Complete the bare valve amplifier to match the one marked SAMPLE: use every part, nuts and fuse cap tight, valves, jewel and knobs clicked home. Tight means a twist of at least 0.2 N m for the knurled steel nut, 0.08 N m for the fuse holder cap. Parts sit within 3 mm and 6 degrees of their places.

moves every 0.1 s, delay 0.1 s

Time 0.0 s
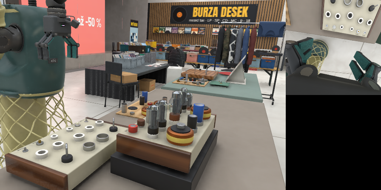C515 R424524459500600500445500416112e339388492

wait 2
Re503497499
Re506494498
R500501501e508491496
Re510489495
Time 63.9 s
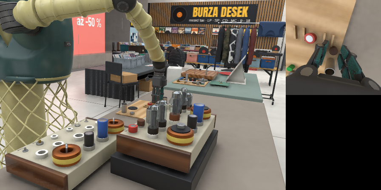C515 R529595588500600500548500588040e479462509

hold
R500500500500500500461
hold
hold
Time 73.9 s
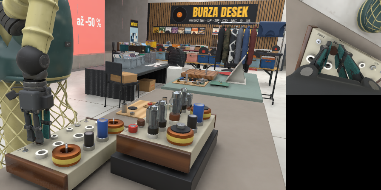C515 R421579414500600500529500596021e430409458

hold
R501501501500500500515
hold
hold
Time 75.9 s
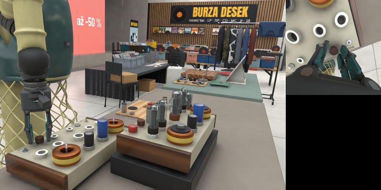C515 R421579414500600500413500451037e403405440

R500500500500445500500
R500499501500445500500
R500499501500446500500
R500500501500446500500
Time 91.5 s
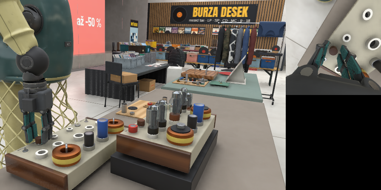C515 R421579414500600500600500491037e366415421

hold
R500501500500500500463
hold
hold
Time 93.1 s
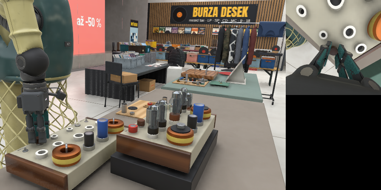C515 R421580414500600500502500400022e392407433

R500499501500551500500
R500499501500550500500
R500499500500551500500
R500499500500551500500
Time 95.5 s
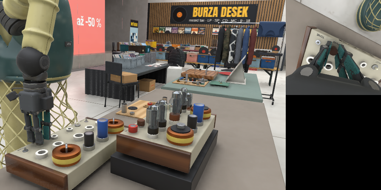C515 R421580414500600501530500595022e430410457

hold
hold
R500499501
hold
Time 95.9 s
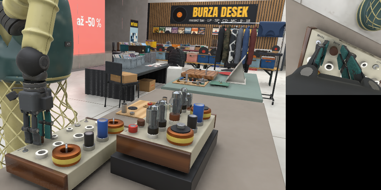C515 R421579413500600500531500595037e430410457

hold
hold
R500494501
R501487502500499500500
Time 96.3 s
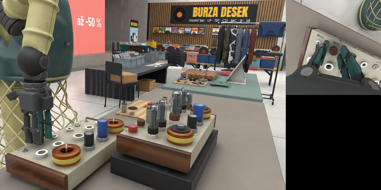C515 R421579414500600500531500595037e430410457

R505479506500497500500
R510475511500495500500
R517476520500490500500
R523480528500486500500
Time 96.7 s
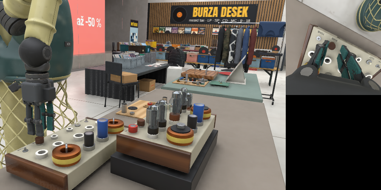C515 R424572416500600500527500596037e432404466

R528488532500483500500
R532496535501482500500
R534500536501481500500
R533501535500481500500
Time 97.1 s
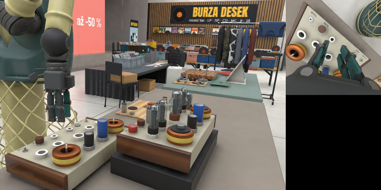C515 R436566429500600500504500600037e435399479

R533501536500481500500
R533501537500481500500
R534501536500481500500
R534501536501481499500
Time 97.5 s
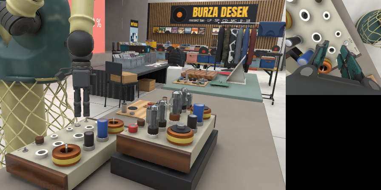C515 R450567444499600499475500597037e441399491

R533501536501481499500
R532501535501481500500
R533501536500481500500
R534501537500481500500
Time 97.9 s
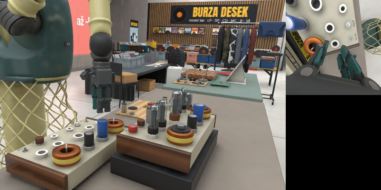C515 R465567459500600500449500586037e446399503

R532501536501482500500
R532501536501481499500
R532501536500481499500
R533501536500481499500
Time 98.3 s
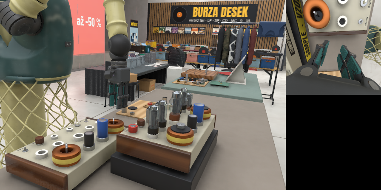C515 R480568474500600500427500568037e450401515

R532501536501481500500
R532501536501481500500
R532501535500481500500
R533501536500482499503
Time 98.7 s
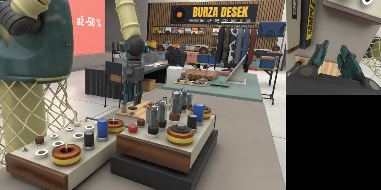C515 R494569489499600500410500544037e453404527

R533501537501482499500e504505507
R532501537501481500500e504505502
R531501534500481500496e504506500
R532502535500481499500e506508501
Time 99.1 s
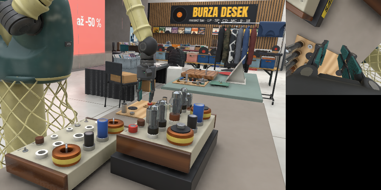C515 R509569504499600500402499518040e456407533

R533501536501481499500e507509498
R533501536501481500500e508511499
R532502536500481500500e509513496
R533502536500481499500e509514497
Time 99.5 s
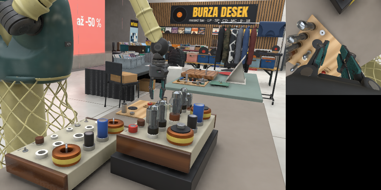C515 R523570519499600500401499489036e459412534

R532502535501482499500e510515495
R531503535501482500500e512518496
R528507530500484499500e513520493
R524512527500486499500e513522494
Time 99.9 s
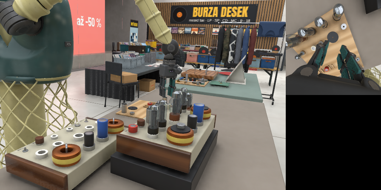C515 R537571534499600500407499462036e463419533

R517515520501490499500
R512515514501493500500
R506514507500496500500
R503511503
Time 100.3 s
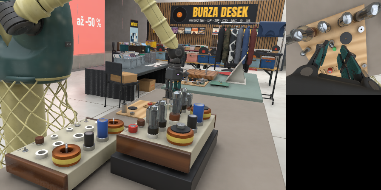C515 R546577543499600500415500448036e468428532

R501505500
hold
R499500500
hold
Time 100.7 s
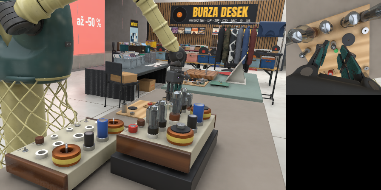C515 R547580544499600500416499446036e469430533

R500501500
R500506500
R500512500
R500516500
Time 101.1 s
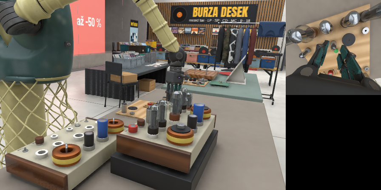C515 R547580544500600500416500446036e470431533

R500518500
R499516500
R499513500500500499500
R501508499
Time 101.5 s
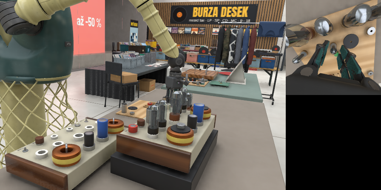C515 R546588544499600500416499446036e472436533

R500506499
R500503500
hold
R500499500500500500464
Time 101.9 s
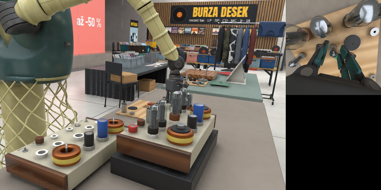C515 R547591543500600500416500446036e473438533

hold
hold
hold
hold
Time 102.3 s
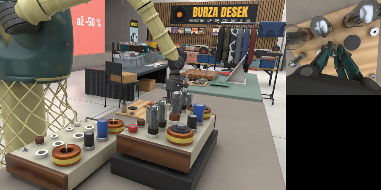C515 R547591543500600500416500446017e473438533

hold
R500494500
R499486500
R497478498
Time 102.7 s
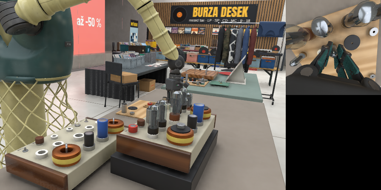C515 R547589543500600500416500446017e473438533

R494473495
R487470487
R479471478
R470478468e484469474
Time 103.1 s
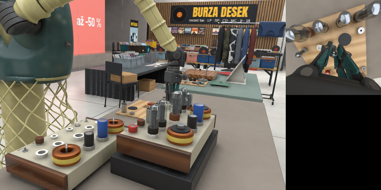C515 R544579541501600500416500446017e468428531

R464486462500499501500
R463493459
R463496459
R462496459
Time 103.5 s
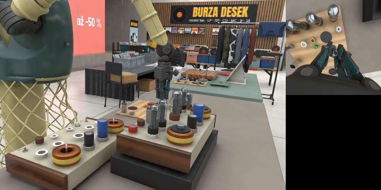C515 R527572523501600500416501446017e461415520

R462496460
R463496460
R462497460
R462496460500499501500e482486468
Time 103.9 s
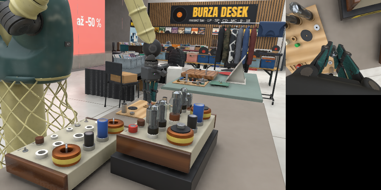C515 R510571506501600500416501446017e454408508

R463496461e481487468
R462495460e480488470
R462496461e480489472
R462496460e479489471
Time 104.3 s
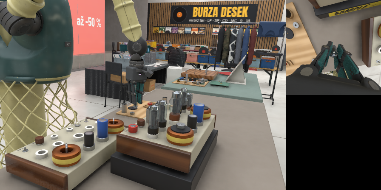C515 R493569490500600501417501445017e445402495

R462496460e479490471
R462496460499499500500e477490471
R461496459e475491471
R461495460e474492472
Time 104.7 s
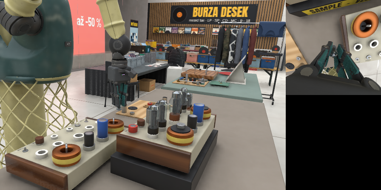C515 R476567473501600500417501444017e435398481

R463494460e473492472
R463495460e472494472
R463496460e471495473
R463496460e470496474
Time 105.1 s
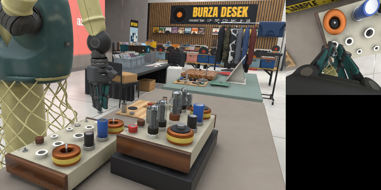C515 R460565456501600500417501444017e422394468

R463496461
R465496463500499501500
R467497466
R471500468
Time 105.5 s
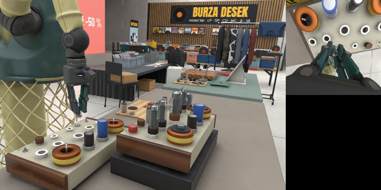C515 R444564439501600501418501443017e407393456

R474502472
R478506477
R483509481
R488512485499500500500
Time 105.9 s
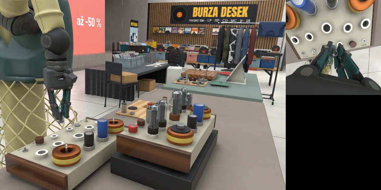C515 R432566428500600501418501443017e397394448

R492513490
R495511495
R498508499
hold
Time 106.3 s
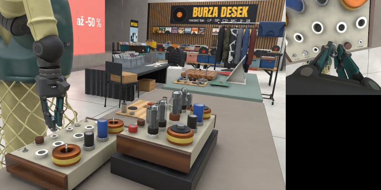C515 R429571424500600500418500443017e397398443

hold
hold
hold
R500503500
R500505500
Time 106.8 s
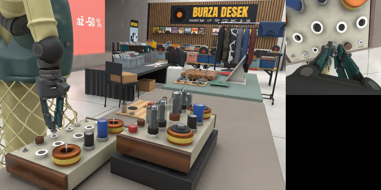C515 R429571424500600500418500443017e398399443

R500507501
R500506501
hold
hold
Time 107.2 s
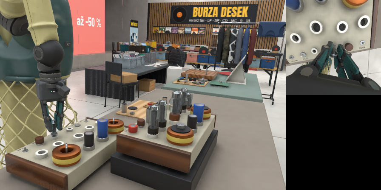C515 R429574424500600500418500443017e400401442

hold
R500503500
R500505500
R500507500
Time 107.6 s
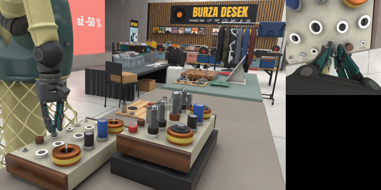C515 R429575424500600500418500443017e400401442

R500509500
R500510500
R500509500
R500510500
